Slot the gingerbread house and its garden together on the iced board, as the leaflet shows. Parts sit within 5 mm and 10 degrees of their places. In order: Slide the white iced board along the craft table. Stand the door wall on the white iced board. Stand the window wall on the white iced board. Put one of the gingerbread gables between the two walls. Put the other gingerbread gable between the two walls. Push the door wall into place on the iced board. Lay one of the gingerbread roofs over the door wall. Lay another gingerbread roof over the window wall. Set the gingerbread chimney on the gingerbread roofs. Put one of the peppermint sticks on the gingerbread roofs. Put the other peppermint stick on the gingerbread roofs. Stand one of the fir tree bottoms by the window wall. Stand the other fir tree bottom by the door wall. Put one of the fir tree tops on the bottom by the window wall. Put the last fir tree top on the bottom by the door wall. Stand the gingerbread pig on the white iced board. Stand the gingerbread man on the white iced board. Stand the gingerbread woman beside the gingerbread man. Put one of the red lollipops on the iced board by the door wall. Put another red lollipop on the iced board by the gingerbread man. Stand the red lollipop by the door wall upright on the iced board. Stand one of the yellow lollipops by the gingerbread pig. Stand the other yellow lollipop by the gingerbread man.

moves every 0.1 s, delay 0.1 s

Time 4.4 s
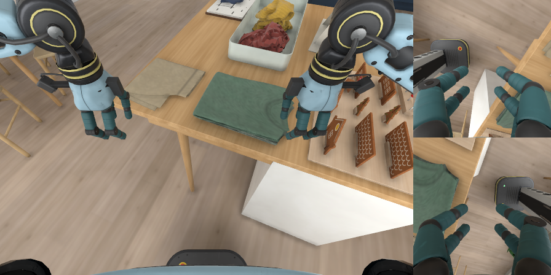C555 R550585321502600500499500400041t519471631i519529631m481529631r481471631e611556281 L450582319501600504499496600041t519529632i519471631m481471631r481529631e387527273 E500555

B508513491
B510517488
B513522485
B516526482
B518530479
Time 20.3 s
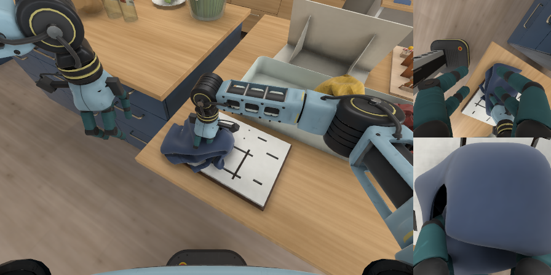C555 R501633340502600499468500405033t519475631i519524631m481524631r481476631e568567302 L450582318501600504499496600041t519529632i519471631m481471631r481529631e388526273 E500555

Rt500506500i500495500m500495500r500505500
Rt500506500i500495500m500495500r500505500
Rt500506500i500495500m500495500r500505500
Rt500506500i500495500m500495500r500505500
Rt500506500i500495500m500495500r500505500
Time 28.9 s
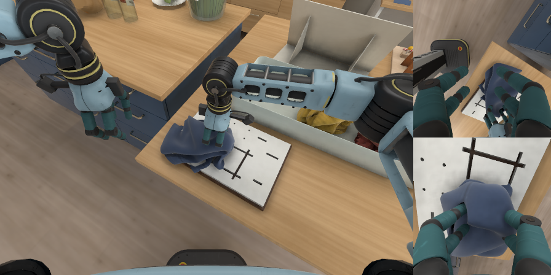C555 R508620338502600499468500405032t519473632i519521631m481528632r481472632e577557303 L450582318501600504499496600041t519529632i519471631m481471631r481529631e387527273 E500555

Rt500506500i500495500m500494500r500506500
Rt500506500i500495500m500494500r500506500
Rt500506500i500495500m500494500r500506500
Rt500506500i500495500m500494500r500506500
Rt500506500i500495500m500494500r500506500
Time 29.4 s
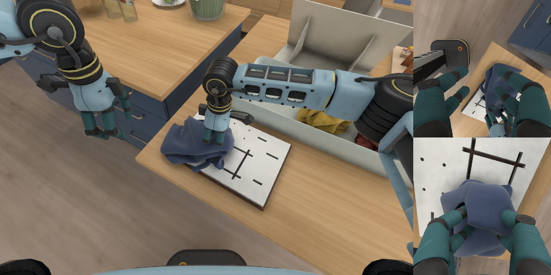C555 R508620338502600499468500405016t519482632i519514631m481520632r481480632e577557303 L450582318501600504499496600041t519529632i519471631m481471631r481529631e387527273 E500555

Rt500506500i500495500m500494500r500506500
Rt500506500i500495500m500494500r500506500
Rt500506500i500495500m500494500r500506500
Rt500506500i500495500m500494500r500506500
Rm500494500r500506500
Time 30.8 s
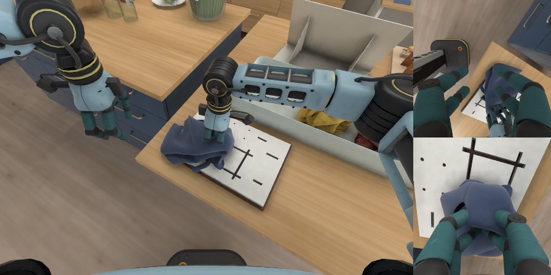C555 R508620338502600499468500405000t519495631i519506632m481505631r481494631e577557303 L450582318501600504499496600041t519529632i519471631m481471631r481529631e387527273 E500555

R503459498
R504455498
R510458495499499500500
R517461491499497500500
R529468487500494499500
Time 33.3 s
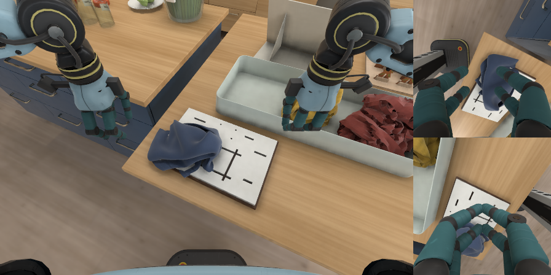C555 R550585322502600500499500400000t519495631i519506632m481505631r481494631e613545279 L450582319501600504499496600041t519529632i519471631m481471631r481529631e388527274 E500555

B515504427
B515504427
B515504430
B514503437
B511503447
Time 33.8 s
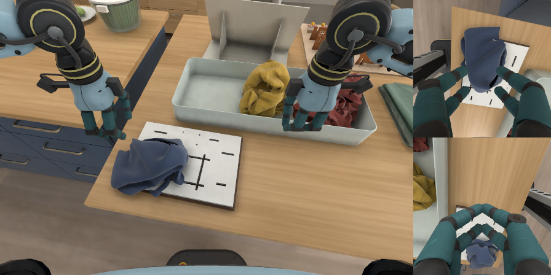C555 R550585322502600500499500400000t519495631i519506632m481505631r481494631e613545278 L450582318501600504499496600041t519529632i519471631m481471631r481529631e387527273 E500555

B508502459
B506501473
B503500488
hold
hold
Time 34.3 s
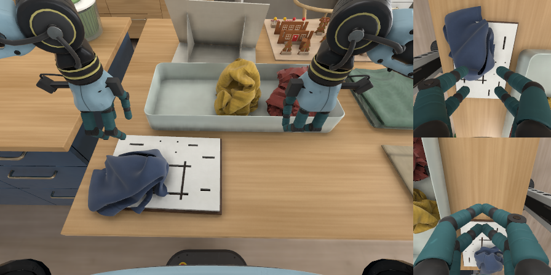C555 R550585322502600500499500400000t519495631i519506632m481505631r481494631e613545278 L450582318501600504499496600041t519529632i519471631m481471631r481529631e387526273 E500555

R486513507 L485511509t500496500i500503500m500503500r500497500 B500500500
R472527517500501500500t500513494i500480489m500483491r500517491 L471523520500501500500t500494499i500507499m500507499r500493499
R461539526500502500500t500519489i500472482m500475484r500525484 L459533528i500505500m500505500r500495500
R457542530t500520488i500470480m500473482r500527482 L455537531500502500500t500494500i500505500m500505500r500495500
R457542531501502500500t500515492i500477486m500480488r500521488 L454537530i500504500m500504500r500496500
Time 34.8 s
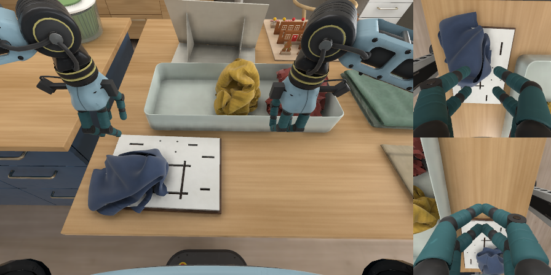C555 R543592327502600499498499400000t519495631i519505632m481505631r481494631e607547285 L442588324501600503499497600032t519524631i519476631m481476631r481524631e385530273 E500555

R458541529501502501500t500503497i500492495m500493496r500507496 L455535528t500496500i500506500m500506500r500490500
R462540525t500496500i500503499m500504500r500497500 L456533527501501501500t500495500r500495500
R466540521502502501500t500495501i500504500m500505501r500496501 L457533527501502501500t500495500i500505500m500505500r500495500e501510505
R473541516t500497500 L461534525t500495500i500505500m500505500r500495500
R480544511t500498500i500502500m500502500 L467536522t500495500i500505500m500505500
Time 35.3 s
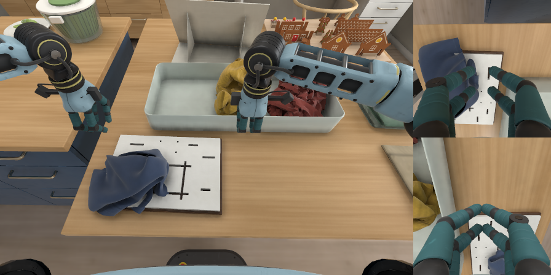C555 R526610338502600498495498400000t519492631i519508631m481508631r481492631e592554297 L424603336502600502501498600018t519517631i519482631m481482631r481517631e383537272 E500555

R488547506 L475539516t500495500i500505500m500505500r500495500
R495549502 L483542510t500496500i500505500m500505500r500496500
R499546500 L491544505t500497498i500505498m500505498r500495498
R501541499 L497545502t500491496i500513494m500513494r500486494
R501534499 L500542500t500497499i500504499m500504499r500496499
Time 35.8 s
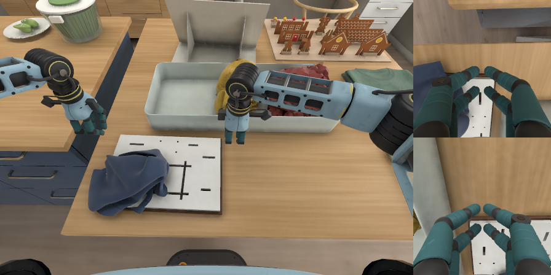C555 R521629342502600499495499400003t519490631i519509631m481510631r481491631e585562299 L413620343502600502502498600005t519510631i519489631m481489631r481510631e385542276 E500555

R501528499 L501538499t500494499i500508497m500508497r500492497
R501518499 L501532499t500491497i500513494m500514494r500487494
L501527499t500503502i500497502m500497502r500504502
L501517500r500504502
Lt500504501
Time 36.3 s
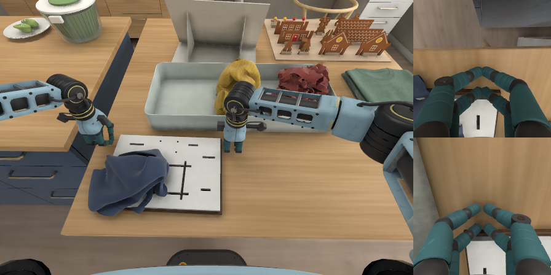C555 R521640342502600500494500400003t519490631i519510631m481510631r481491631e584567298 L413636343501600503502497600000t519506630i519494629m481494629r481506629e388548280 E500555

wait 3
L500499499
hold
L502499498
L506500498
L509500498
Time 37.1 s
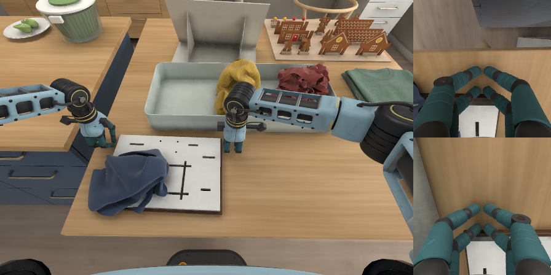C555 R521640342502600500494500400003t519490631i519510631m481510631r481491631e584567298 L413638344501600503502497600003t519510631i519491631m481490631r481509631e388549280 E500555

L510500498
L508499498
L507498498
L507498499
hold
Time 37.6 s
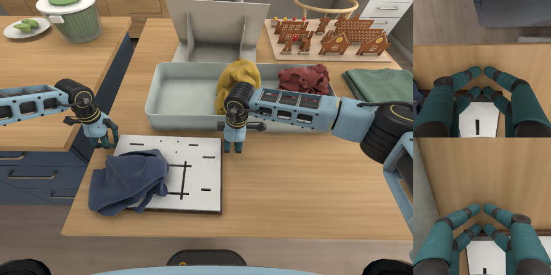C555 R521640342502600500494500400003t519490631i519510631m481510631r481491631e584567298 L416639343501600503502497600003t519510631i519491631m481490631r481509631e389549281 E500555

hold
hold
hold
hold
R499500499 Lr500501500
R498500499r500499500 L504499498
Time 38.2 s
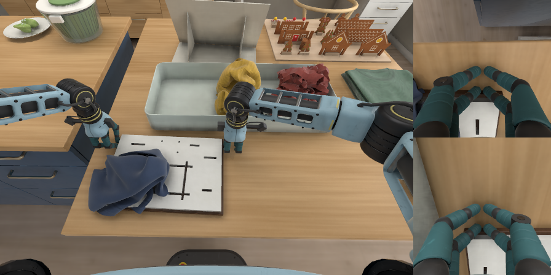C555 R521640342502600500494500400003t519490631i519510631m481510631r481491631e584567298 L417639343501600503502497600003t519510631i519491631m481490631r481510631e389549281 E500555

R502500499 L508499498
R508499498 L514498498
R516499498 L523498498
R523499498e514496495 L530498498
R527500499e517495493 L534498497m500498500r500499499
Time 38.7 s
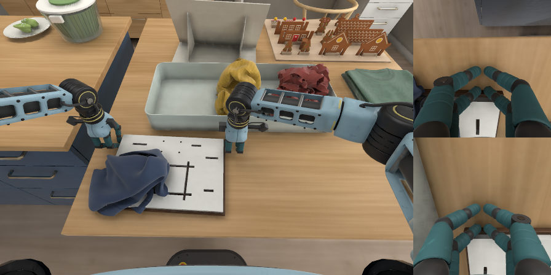C555 R523640341502600500494500400003t519490631i519510631m481510631r481491631e586567297 L419639343501600503502497600003t519510631i519491631m481491631r481511631e390549282 E500555

R528500499r500498500e517494493 L535499497500501499500
R529500498e518497491 L535499497
R529500498e518498490 L535499498m500498501r500499500
R530500498m500499500e518499489 L536499498
R529499499m500499501e516498490 L535499498m500497501
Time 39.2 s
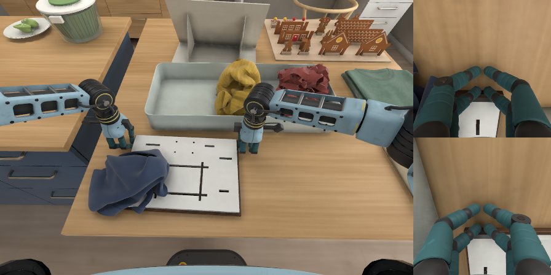C555 R535640341502600500494500400003t519490631i519510631m481510631r481491630e594565293 L431639343501600503503497600003t519510631i519491631m481491630r481510631e394549286 E500555

R520499499e511498493 L526499498r500499500
Rr500498501 L517499498
Rr500498501
Lm500498501
R499500499r500498501
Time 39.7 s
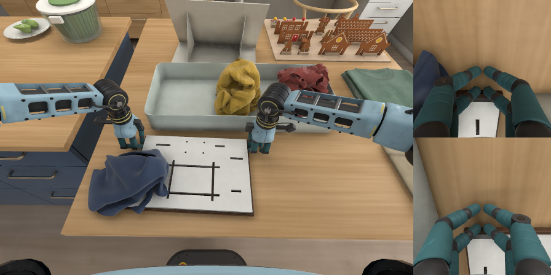C555 R542640341502600500494500400003t519490631i519510631m481509632r481490631e599564290 L439639343501600503502497600003t519510631i519491631m481490631r481510631e397549289 E500555

hold
R504500499m500500499 L510499499
R513500499 L519499499
R523500498 L529500499
R531500498 L537500498
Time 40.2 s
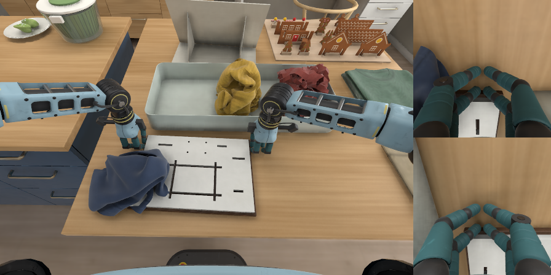C555 R545640341502600500495500400003t519490631i519510631m481510631r481490631e601564290 L441639343501600503503497600003t519510631i519491631m481490631r481510631e398549290 E500555

R535500497 L541501497
R536500498 L542501497
R537500498 L542501497
R538500498 L543501498
R538500498 L544501498
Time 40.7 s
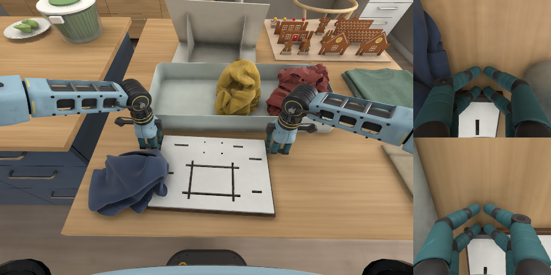C555 R560640341502600500495500400003t519490631i519510631m481510631r481490631e608563283 L456639343501600503503497600003t519510631i519491631m481490631r481510631e405549296 E500555

R537499498 L543500498
R535499497 L542500497
R533499496 L540500495
R531499494r500497501 L538500492
R529500493 L536499490
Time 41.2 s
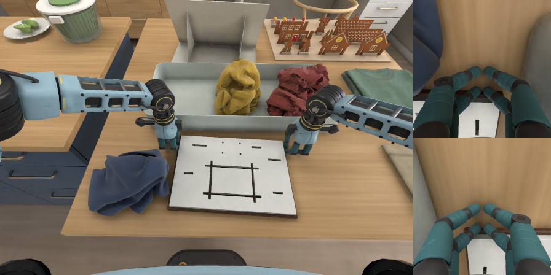C555 R575640340502600500494500400003t519490631i519510631m481510631r481490631e614561276 L471639342501600503503497600003t519510631i519491631m481490631r481510631e415551300 E500555

R528500492 L535499489r500500501
R528499492 L534499489m500497501
R525499493 L526499491
R521499495r500498501 L512499494
R516493496 L500493496m500497502
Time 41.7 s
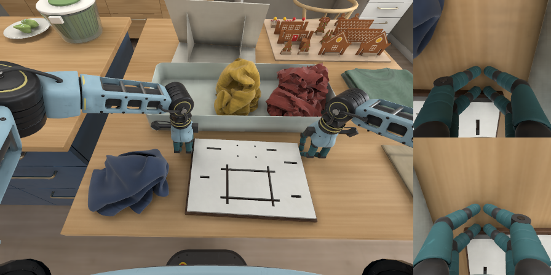C555 R587640337502600500494500400003t519490631i519510631m481510631r481490631e618560269 L482639339501600503503497600003t519510631i519491631m481490631r481510632e423552303 E500555

R511480496 L494481495
R507468495r500501499 L493467494m500498501r500499499
R503459493r500502499 L494456492m500501499
R501454492 L495449491m500502498r500500499
R499450491 L496444489
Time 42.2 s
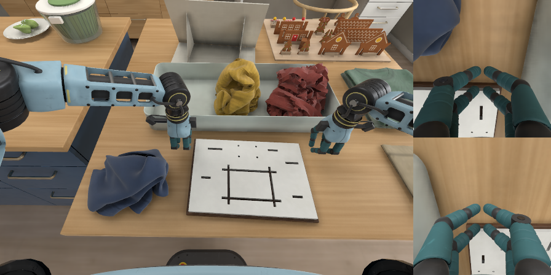C555 R591630335502600501494501400003t519490631i519510631m481510631r481489631e621557264 L481628337502600504503496600003t519510631i519491631m481488632r481509631e419547302 E500555

R493448489t500499500i500502500m500501500r500499500e504485494 L492443487t500502500i500497500m500499499r500503500
R486449488 L484444484
R474451487499499500500t500496500i500504500m500504500r500496500 L473447480499499500500t500505500i500494500m500495500r500506500
R462455485 L462450477499498500500e463476473
R452458485499498500500t500494500i500505500m500506500r500495500 L455453474t500507500i500493500m500493500r500507500
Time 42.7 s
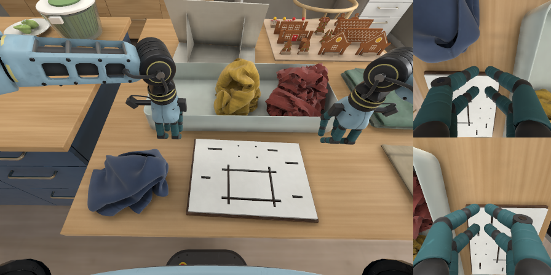C555 R585609331502600501495501400008t519488631i519512631m481512631r481488631e623551260 L475605331502600504502496600010t519513631i519487631m481487631r481513631e409536296 E500555

R447461485t500496500i500504500r500496500 L451455473499498501500
R445463484499498500500t500495500i500506500m500506500r500494500 L450457472499498501500t500507500i500493500m500493500r500507500
R444464484t500496500 L450458473499498501500
R444464484499498500500t500494500i500506500m500506500r500494500 L459466478499498501500
R445465484t500496500 L474479486
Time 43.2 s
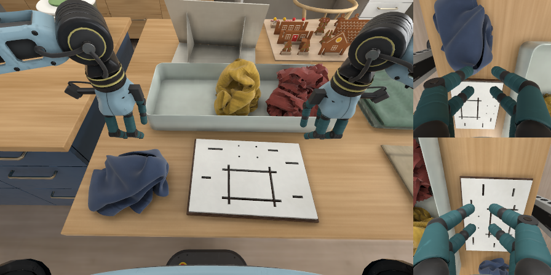C555 R564593325502600500497500400022t519481631i519519631m481519631r481481631e620548268 L455586320502600505499495600027t519522631i519479631m481479631r481521631e391530280 E500555

R455471486
R473482491499499501500 L497497498
hold
R497498498
hold
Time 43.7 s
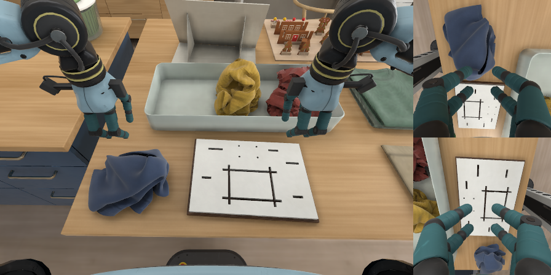C555 R550584321502600500499500400029t519478631i519522631m481522631r481478631e614544278 L451583318501600504498496600029t519523631i519478631m481478631r481522631e387530275 E500555

hold
hold
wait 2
R499500499
L501499499
hold
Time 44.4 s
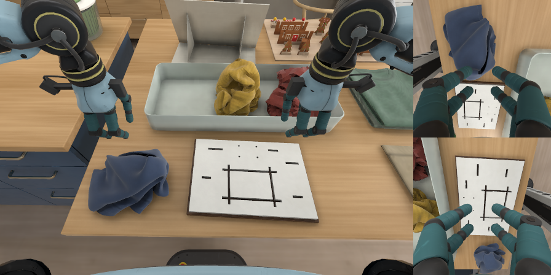C555 R550584321502600499499500400029t519478631i519522631m481522631r481478631e613544278 L451583318501600504498496600029t519523631i519478631m481478631r481522631e387530275 E500555

hold
L500500499
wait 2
B500498501
B499495502
B498492503
B497488504
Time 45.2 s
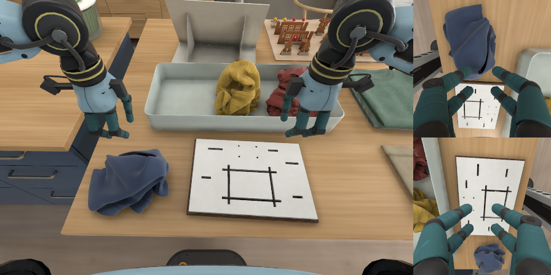C555 R550584321502600499499499400029t519478631i519522631m481522631r481478631e614544278 L451583318501600504498496600029t519523631i519478631m481478631r481522631e388530275 E500555

B497484506
B497481508
B496478509
B495474510
B494470512
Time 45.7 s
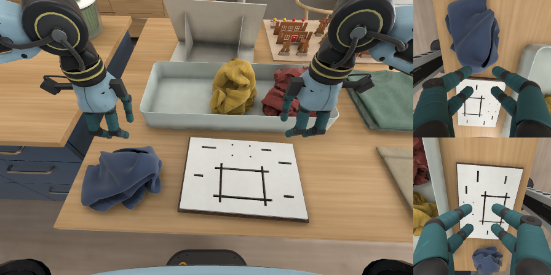C555 R550584321502600499499499400029t519478631i519522631m481522631r481478631e613544278 L451583318501600504498496600029t519523631i519478631m481478631r481522631e387530275 E500555

B494467514
B493464515
B492461515
B492458516
B492456518
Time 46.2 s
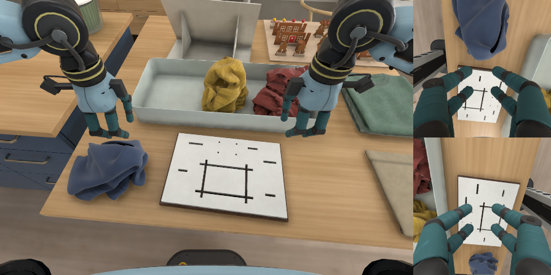C555 R550584321502600499499499400029t519478631i519522631m481522631r481478631e614544278 L451583318501600504498496600029t519523631i519478631m481478631r481522631e387530275 E500555

B491453519
B491450520
B490447521
B490444523
B489442524
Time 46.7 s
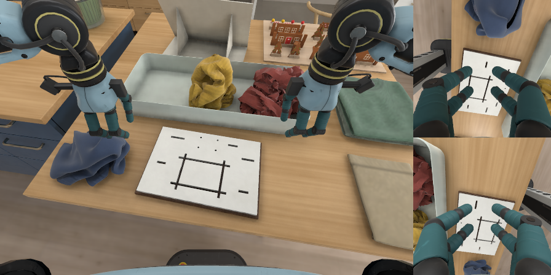C555 R550584321502600499499499400029t519478631i519522631m481522631r481478631e614544278 L451583318501600504498496600029t519523631i519478631m481478631r481522631e387530275 E500555

B489440524
B489438524
B489436526
B488434527
B488433527
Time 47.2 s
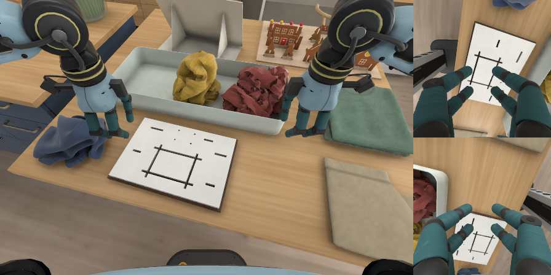C555 R550584321502600500499500400029t519478631i519522631m481522631r481478631e613544278 L451583318501600504498496600029t519523631i519478631m481478631r481522631e387530275 E500555

B488432527
B488430528
B487428529
B487428529
B487427529
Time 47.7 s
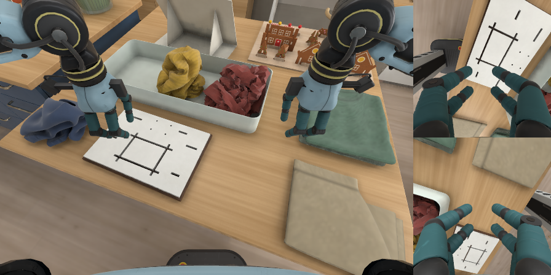C555 R550584321502600499499499400029t519478631i519522631m481522631r481478631e613544278 L451583318501600504498496600029t519523631i519478631m481478631r481522631e387530275 E500555

B487426529
B487426530
B487426530
B487426530
B487426530
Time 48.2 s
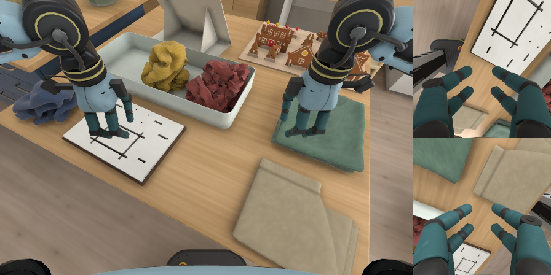C555 R550584321502600499499500400029t519478631i519522631m481522631r481478631e613544278 L451583318501600504498496600029t519523631i519478631m481478631r481522631e387530275 E500555

B487426529
B487426529
B487427529
B487428529
B487429529
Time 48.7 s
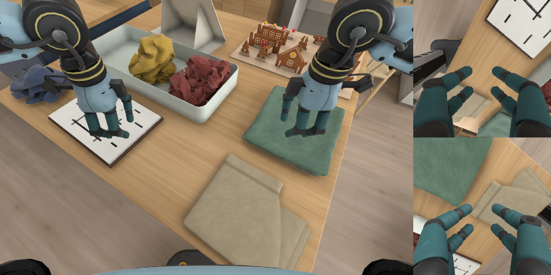C555 R550584321502600499499500400029t519478631i519522631m481522631r481478631e613544279 L451583318501600504498496600029t519523631i519478631m481478631r481522631e387530275 E500555

B488429529
B488431528
B488432527
B488434526
B488436526
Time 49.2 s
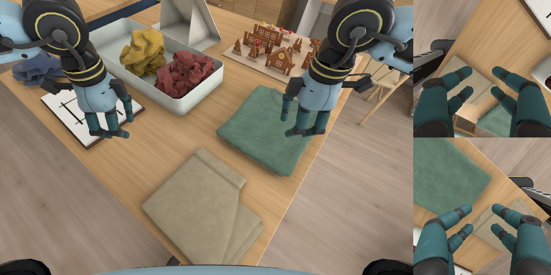C555 R550584321502600499499499400029t519478631i519522631m481522631r481478631e613544278 L451583318501600504498496600029t519523631i519478631m481478631r481522631e387530275 E500555

B489438525
B489440524
B489442523
B490444522
B491446521
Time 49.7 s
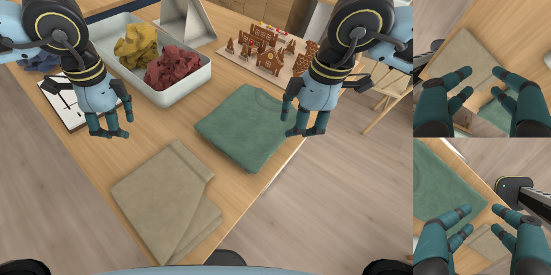C555 R550584321502600499499499400029t519478631i519522631m481522631r481478631e613544278 L451583318501600504498496600029t519523631i519478631m481478631r481522631e387530275 E500555

B491449521
B491452520
B491455518
B492458517
B492461516
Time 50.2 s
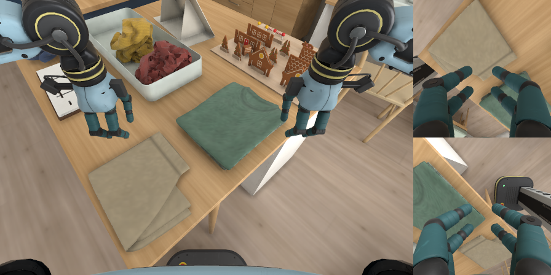C555 R549584321502600499499499400029t519478631i519522631m481522631r481478631e613544278 L451583318501600504498496600029t519523631i519478631m481478631r481522631e387530275 E500555

B493464514
B494467513
B495470512
B495473511
B495477509
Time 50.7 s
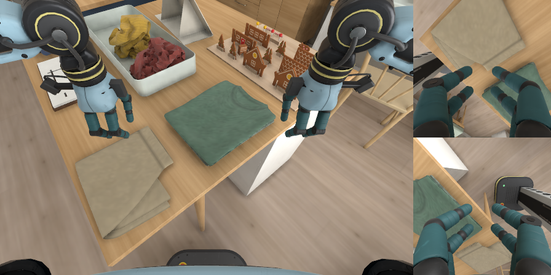C555 R549584321502600499499500400029t519478631i519522631m481522631r481478631e613544278 L451583318501600504498496600029t519523631i519478631m481478631r481522631e387530275 E500555

B496481508
B497484506
B498487505
B498491504
B499495503
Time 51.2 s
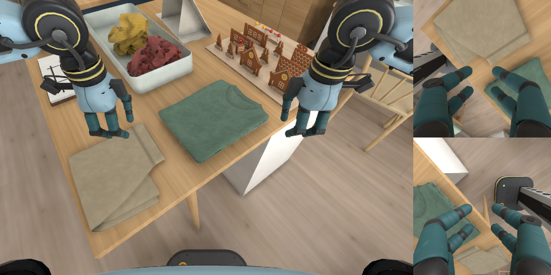C555 R550584321502600500499500400029t519478631i519522631m481522631r481478631e613544278 L451583318501600504498496600029t519523631i519478631m481478631r481522631e387530275 E500555

B499497501
B500496502
B500492504
B501487507
L503499499500500500500 B501481511
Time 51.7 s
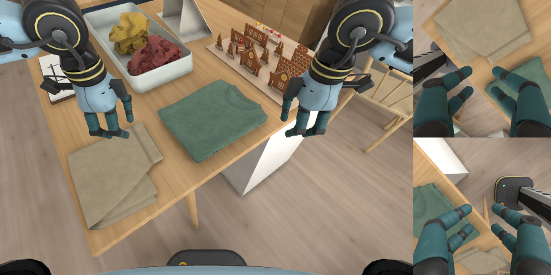C555 R550584321502600500499500400029t519478631i519522631m481522631r481478631e614544278 L451583318501600504498496600029t519523631i519478631m481478631r481522631e388530275 E500555

L503499499 B502475514
B502469517
B502464519
B502460522
B503456525
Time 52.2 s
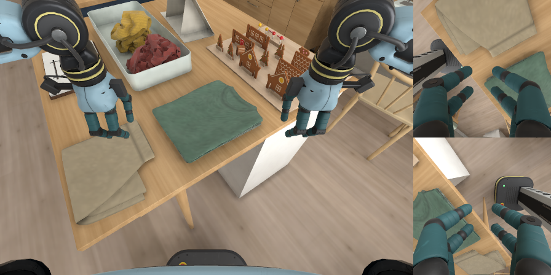C555 R550584321502600499499499400029t519478631i519522631m481522631r481478631e614544278 L451583318501600504498496600029t519523631i519478631m481478631r481522631e388530275 E500555

B504451527
B504447529
B504443531
B505440533
B505437535
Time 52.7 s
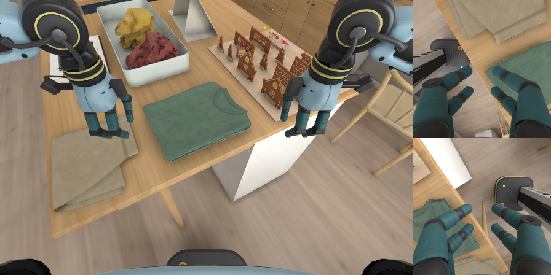C555 R550584321502600499499499400029t519478631i519522631m481522631r481478631e614544278 L451583318501600504498497600029t519523631i519478631m481478631r481522631e387530275 E500555

B505435536
B505432538
B506431538
B506430539
B506429539
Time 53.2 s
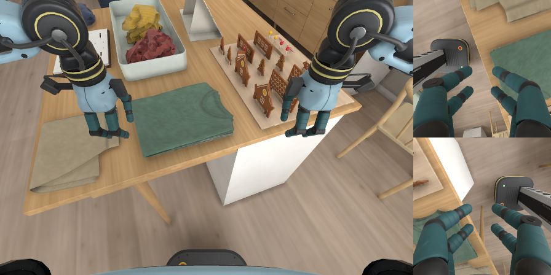C555 R550584321502600500499500400029t519478631i519522631m481522631r481478631e613544279 L451583318501600504498496600029t519523631i519478631m481478631r481522631e387530275 E500555

B506428540
B506429539
B506430539
B506431538
B505432538
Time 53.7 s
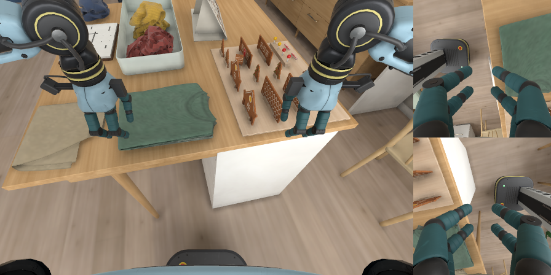C555 R550584321502600499499500400029t519478631i519522631m481522631r481478631e613544279 L451583318501600504498496600029t519523631i519478631m481478631r481522631e387530275 E500555

B505434536
B505436535
B505439533
B504443532
B504446530
